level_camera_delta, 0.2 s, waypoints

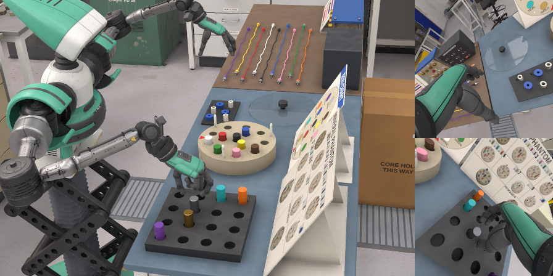R -89 952 1303, 0 100 0, 100 0 -7, 37, tips 15 21 124, 24 73 125, 6 73 125, -10 40 66, -21 39 59. L -11 858 2028, 0 100 0, -100 0 7, 96, tips 15 12 123, 21 -106 124, 4 -106 125, -13 -107 122, -28 -104 102. Base. Camera 1039, -3 52 86, 100 5 0

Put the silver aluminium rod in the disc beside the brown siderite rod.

R500507500500500500498t500502500i500498500m500500500r500500500l501500499 L500500500 B500500500
